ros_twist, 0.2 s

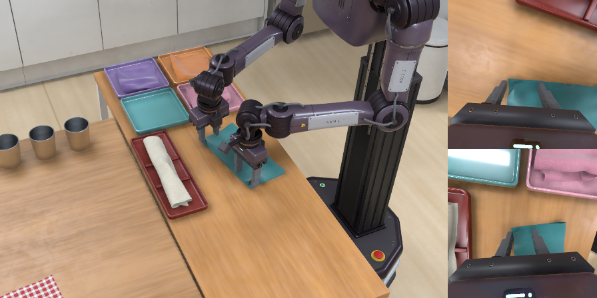R 440 -94 25, -7 -14 -99, -98 -18 9, 40. L 414 107 23, 2 4 -100, 19 -98 -3, 66. Base. Camera 1067 1300 1339, -33 -67 -67, -91 42 3

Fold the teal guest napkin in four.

right_twist: {linear: {x: 0.013, y: 0.000, z: -0.001}, angular: {x: 0.00, y: 0.00, z: 0.00}}
right_gripper: {position: 0.040}
left_twist: {linear: {x: -0.002, y: 0.012, z: 0.006}, angular: {x: 0.00, y: 0.00, z: 0.00}}
left_gripper: {position: 0.066}
cmd_vel: {linear: {x: 0.000, y: 0.000}, angular: {z: 0.00}}
